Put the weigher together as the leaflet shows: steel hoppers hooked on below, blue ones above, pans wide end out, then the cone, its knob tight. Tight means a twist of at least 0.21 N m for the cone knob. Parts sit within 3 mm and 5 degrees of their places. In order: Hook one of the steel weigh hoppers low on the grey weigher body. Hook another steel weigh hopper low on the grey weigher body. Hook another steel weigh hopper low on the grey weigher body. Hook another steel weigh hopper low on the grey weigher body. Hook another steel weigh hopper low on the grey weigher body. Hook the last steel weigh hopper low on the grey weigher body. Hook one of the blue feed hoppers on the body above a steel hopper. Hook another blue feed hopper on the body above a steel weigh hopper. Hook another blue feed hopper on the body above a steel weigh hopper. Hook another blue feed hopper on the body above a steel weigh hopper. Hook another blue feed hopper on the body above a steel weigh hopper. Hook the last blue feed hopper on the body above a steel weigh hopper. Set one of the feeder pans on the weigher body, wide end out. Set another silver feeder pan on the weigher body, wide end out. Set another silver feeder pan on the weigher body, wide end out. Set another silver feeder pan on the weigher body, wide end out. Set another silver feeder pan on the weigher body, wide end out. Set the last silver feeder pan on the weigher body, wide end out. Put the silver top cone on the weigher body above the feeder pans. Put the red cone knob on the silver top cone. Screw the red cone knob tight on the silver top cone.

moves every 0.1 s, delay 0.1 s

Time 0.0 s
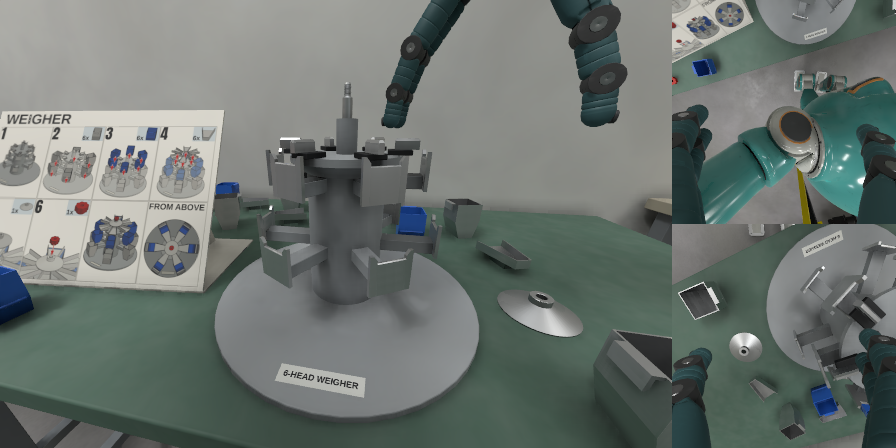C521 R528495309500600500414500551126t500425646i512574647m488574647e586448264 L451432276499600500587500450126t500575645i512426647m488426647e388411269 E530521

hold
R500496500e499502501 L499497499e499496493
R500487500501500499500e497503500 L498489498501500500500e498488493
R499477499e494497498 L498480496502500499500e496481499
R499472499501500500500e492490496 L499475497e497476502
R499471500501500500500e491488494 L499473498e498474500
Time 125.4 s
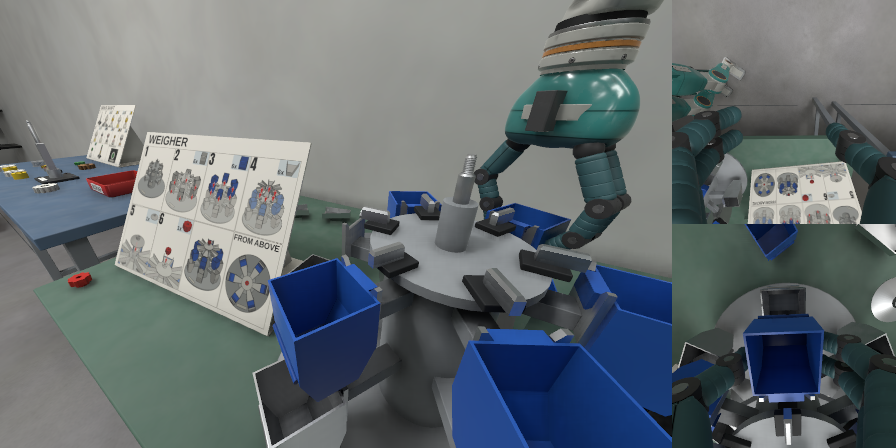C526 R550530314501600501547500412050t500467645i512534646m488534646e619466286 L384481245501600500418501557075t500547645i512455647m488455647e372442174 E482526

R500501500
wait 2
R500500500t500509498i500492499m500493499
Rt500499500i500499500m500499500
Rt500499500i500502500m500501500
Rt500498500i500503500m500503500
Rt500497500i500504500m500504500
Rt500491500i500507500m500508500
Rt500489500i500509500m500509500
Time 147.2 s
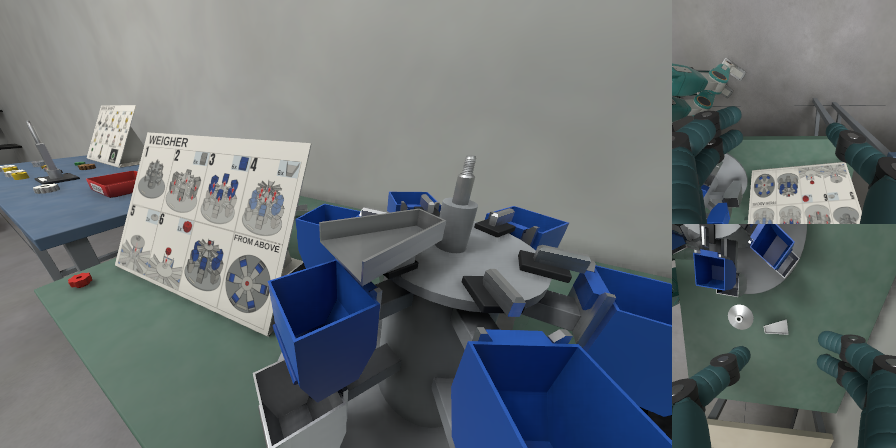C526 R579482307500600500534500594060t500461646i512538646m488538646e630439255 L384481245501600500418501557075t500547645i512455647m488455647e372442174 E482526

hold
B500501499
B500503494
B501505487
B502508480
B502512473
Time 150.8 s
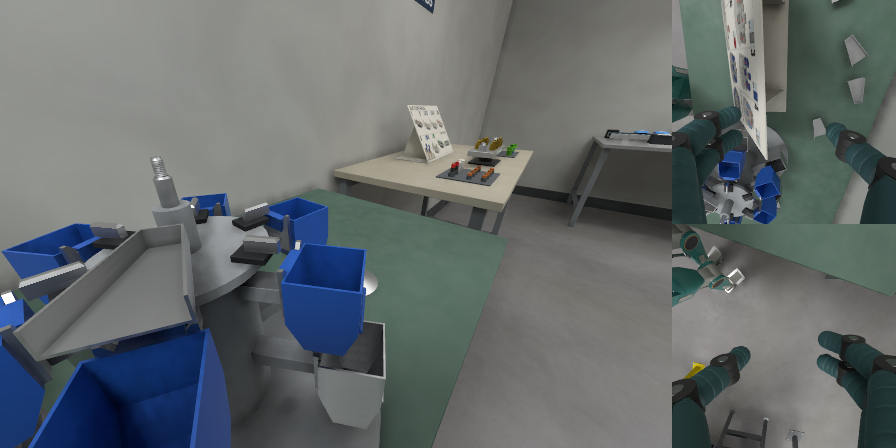C526 R579481307500600500534500594060t500461646i512538646m488538646e631439254 L384481245501600500418501557075t500547645i512455647m488455647e372442175 E482526

B500504490
hold
hold
hold
hold
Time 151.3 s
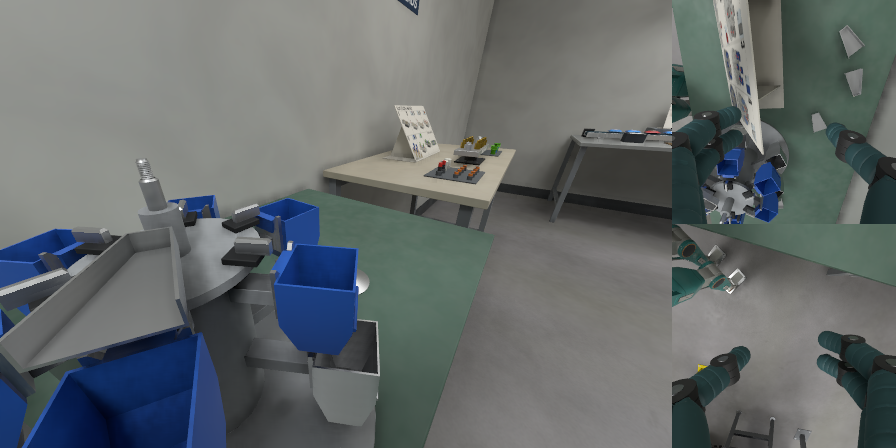C526 R579481307500600500534500594060t500461646i512538646m488538646e630439255 L384481245501600500418501557075t500547645i512455647m488455647e372442174 E482526

hold
hold
L491510494500497500500t500498500i500501500m500502500
L482520489500493500500
L477527485500488500500t500492500i500506500m500506500
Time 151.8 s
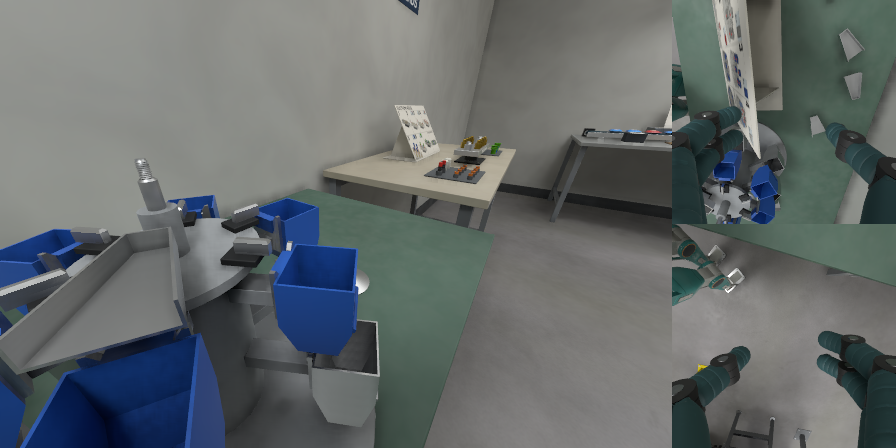C526 R579482307500600500534500594060t500461646i512538646m488538646e630439255 L380485243501600500415501553073t500546645i512455647m488456647e373443170 E482526

L473530483500483500500t500499500i500501500m500501500
L470534482500477501500t500492500i500506500m500506500
L467537480500472501500t500501500i500501500m500501500
L464541478500467500500t500501500
L461543477500463501500t500502500e506502486
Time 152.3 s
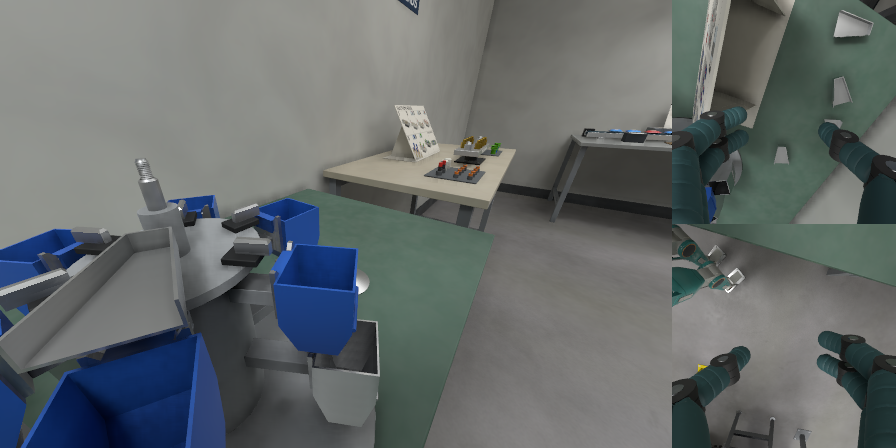C526 R579482307500600500534500594060t500461646i512538646m488538646e630439255 L363505233501600500400501509065t500541645i512459647m488460647e377444160 E482526

L460545476500460501500t500501500e503503493
L461545477501460501500e500501499
L462545478500460501500e497501505
L463543480500462501500
L466542482500466501500
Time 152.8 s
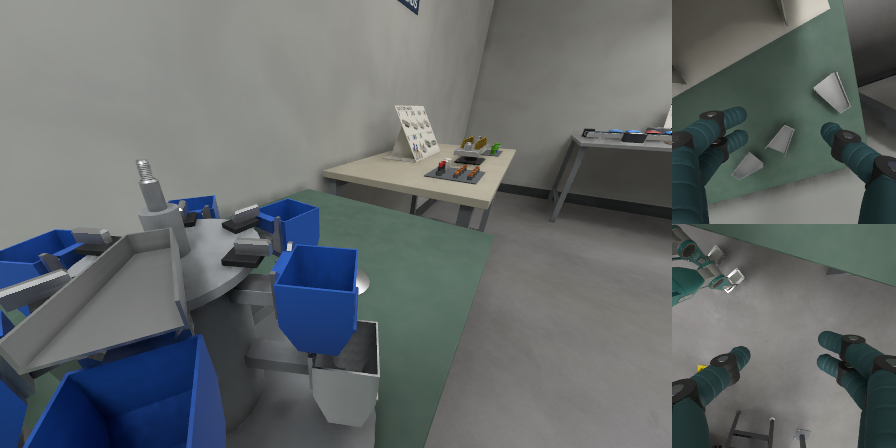C526 R579482307500600500534500594060t500461646i512538646m488538646e630439256 L342530221501600500422501438066t500542645i512459647m488459647e377445161 E482526

L468538483500469501500
L471535483500474501500
L474532484500478501500
L477529487500481501500
L480528488500484501500
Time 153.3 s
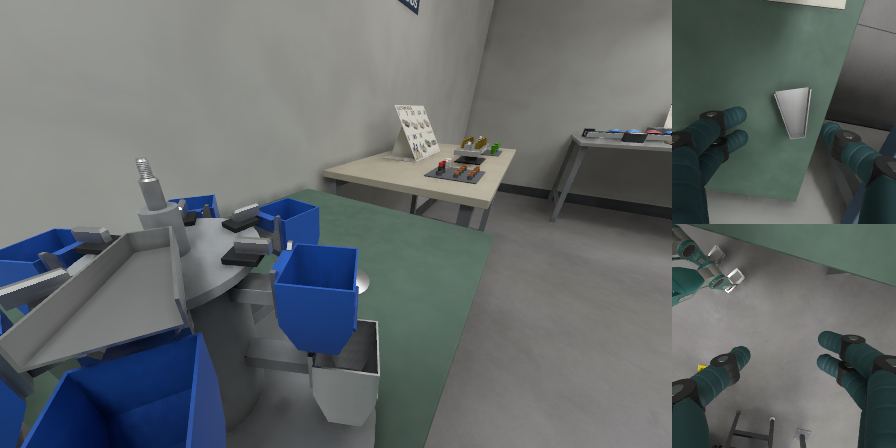C526 R579481307500600500534500594060t500461646i512538646m488538646e630439255 L326549213501600500460500408066t500542645i512459647m488459647e371447172 E482526

L484527491500489501500
L488524493500493501500
L494514496
hold
hold
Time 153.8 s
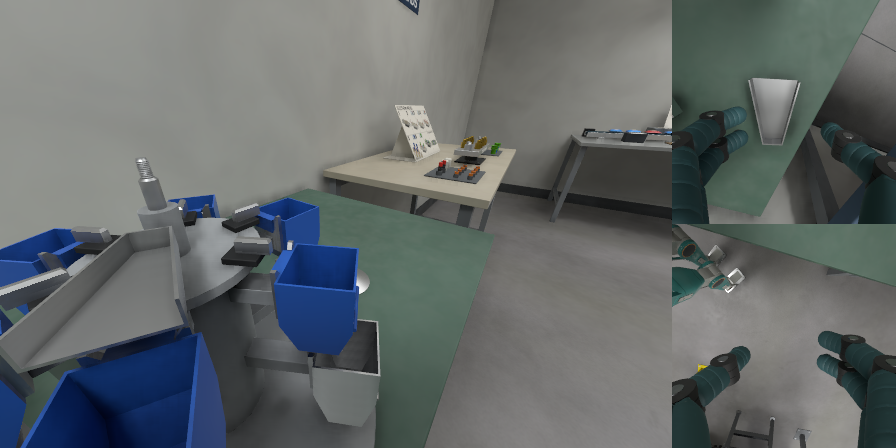C526 R579481307500600500534500594060t500461646i512538646m488538646e630439255 L321559210500600500472500404066t500542645i512459647m488459647e368451179 E482526

hold
hold
hold
L501511505t500495500i500505500m500505500
L501522509
L501528508500501500500t500495500i500505500m500505500
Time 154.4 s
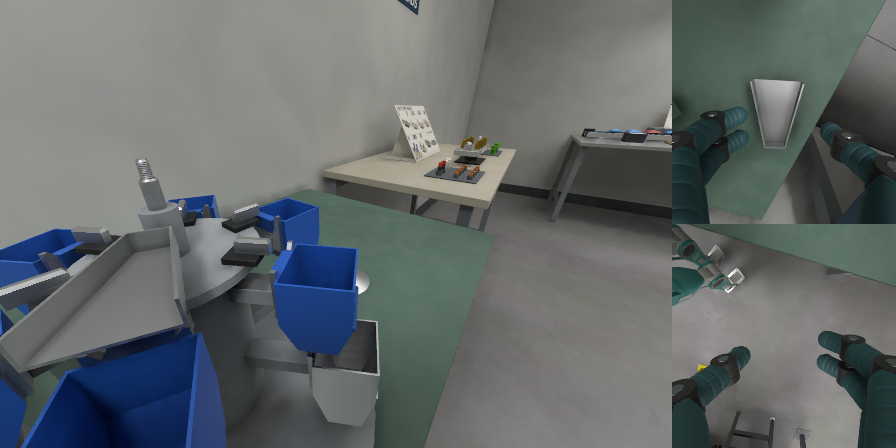C526 R579481307500600500534500594060t500461646i512538646m488538646e630439256 L321564212500600500472500404059t500539645i512462647m488462647e367454183 E482526

L500526505t500495500i500505500m500505500
L500516502t500495500i500505500m500505500
Lt500495500i500505500m500505500
Lt500495500i500505500m500505500
Lt500495500i500505500m500505500
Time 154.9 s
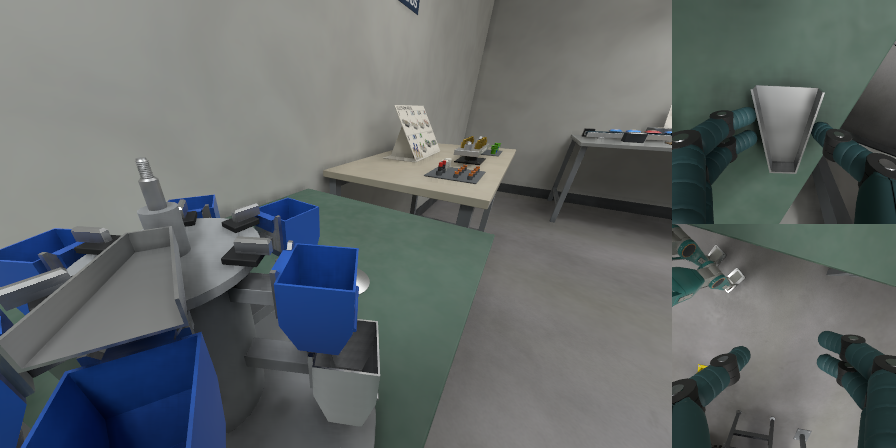C526 R579481307500600500534500594060t500461646i512538646m488538646e630439255 L322571213500600500471500404046t500532645i512469647m488469647e366458187 E482526

Lt500495500i500506500m500505500
Lt500500499i500502500m500505500
Lt500501500i500500499m500505500
Lm500505500
Lm500506500
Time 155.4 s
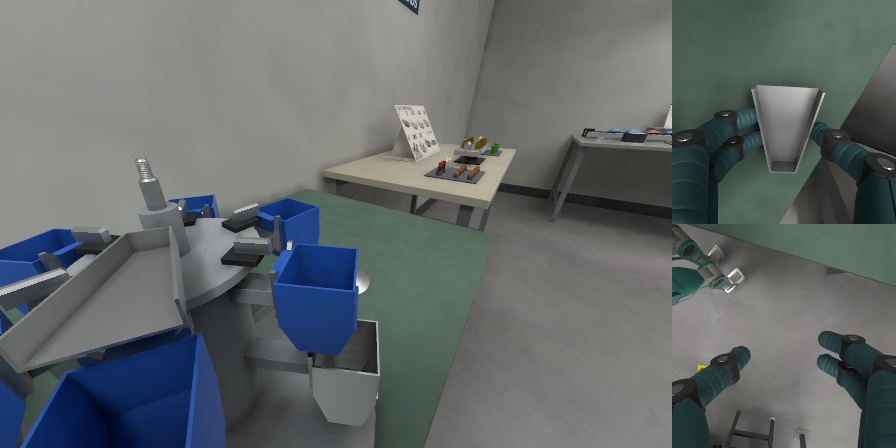C526 R579481307500600500534500594060t500461646i512538646m488538646e630439255 L322571213500600500471500404042t500532646i512471646m488475647e366458187 E482526

Lt500493498i500505499m500504498
L501498500t500486496i500510498m500508497
L501487501t500481494i500514497m500512496
L503474503t500483495
L508467508t500483495i500514497m500513496
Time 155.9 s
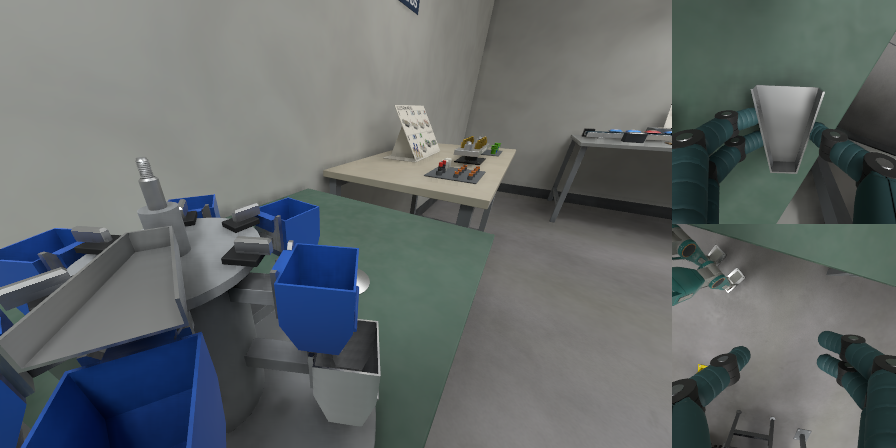C526 R579481307500600500534500594060t500461646i512538646m488538646e630439255 L322565214500600500471500404037t500529645i512472646m488477646e367454184 E482526

L516466514
L524469522
L531473529500502500500
L537478536500508499500
L542481540500514499500
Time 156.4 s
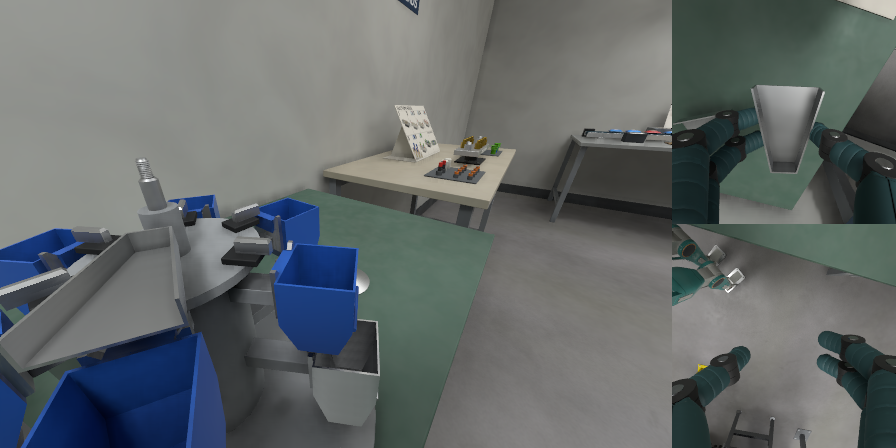C526 R579481307500600500534500594060t500461646i512538646m488538646e630439255 L337549226500600500466500406037t500529645i512473646m488477646e370448175 E482526

L544483542500518500500
L545482543500521500500
L544481543500522499500
L543481544500524499500
L542480544500525499500
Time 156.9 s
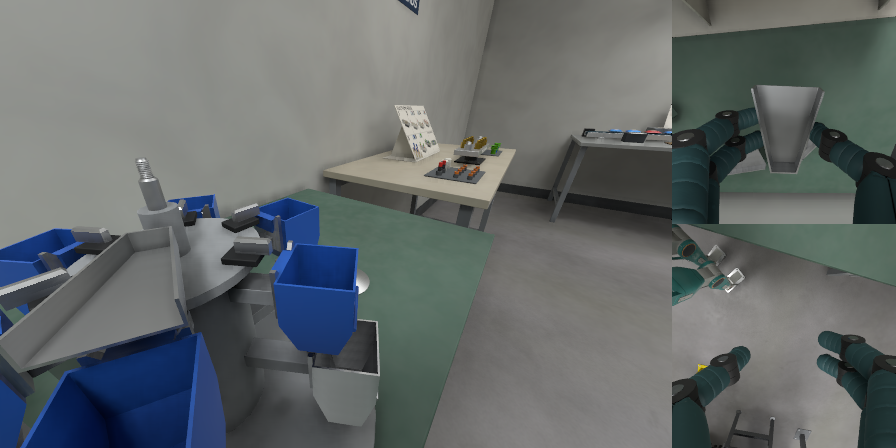C526 R579481307500600500534500594060t500461646i512538646m488538646e630439255 L361539249499600500432500427037t500529645i512472646m488477646e369448183 E482526

L541479544500525500500
L540477543500526500500e498498536
L540476543500527500500e500495538
L543476542500527500500e503494540
L546479537499527500500e505496541
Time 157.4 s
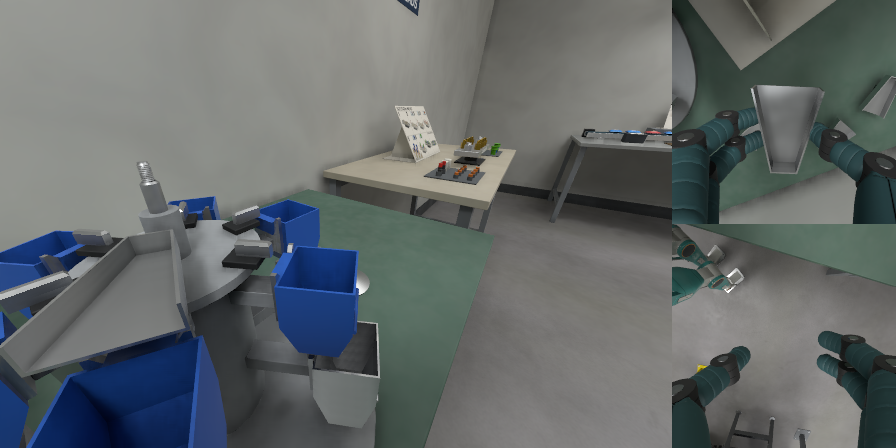C526 R579482307500600499534501594060t500461646i512538646m488538646e630439256 L383527273499600500405499470037t500529645i512472646m488477646e368447203 E482526

L549475532501527499500e508493537
L553477525500527499500
L555479517500526500500
L556479511501524500500
L554484503500522500500
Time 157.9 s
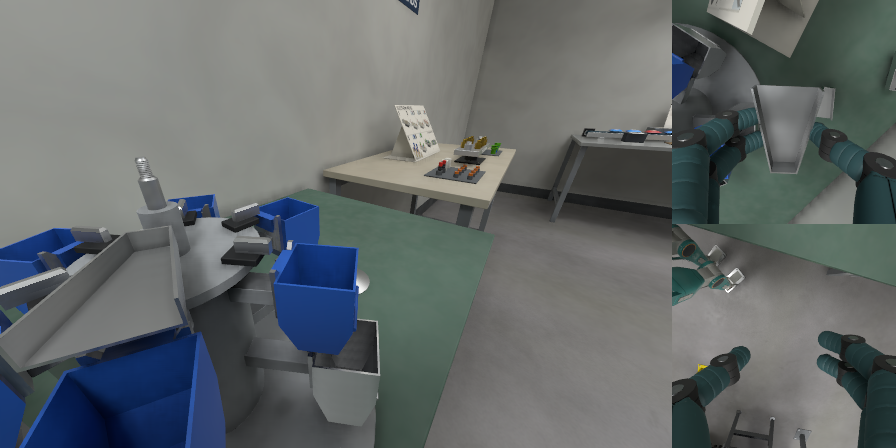C526 R579481307500600500534500594060t500461646i512538646m488538646e630439255 L412515284499600501402499519037t500529645i512473646m488477646e374443222 E482526

L551486498500520500500e514490525
L547488496500517499500e514490522
L545490495500515499500e514492521
L541492494500513499500e514493520
L538494494500511499500
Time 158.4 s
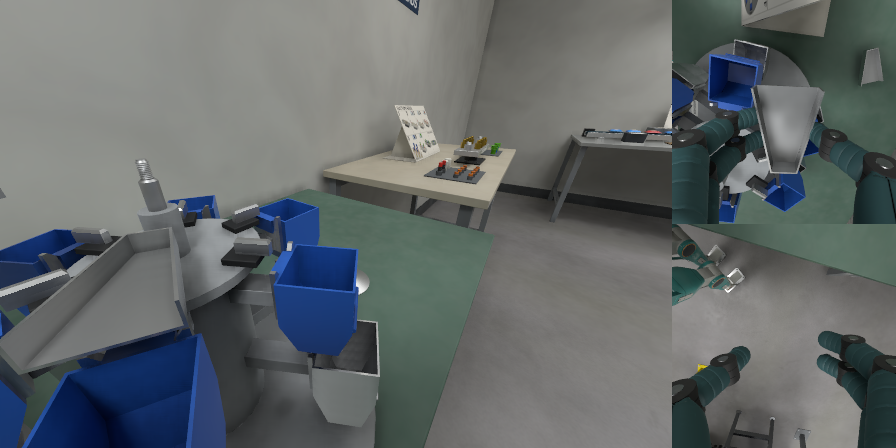C526 R579482307500600500534500594060t500461646i512538646m488538646e630439255 L438509282499600501413499549037t500529645i512473646m488477646e381438234 E482526

L534498495500509500500
L530501496500508500500
L524507497500506499500
L517511497500503499500
L508508498
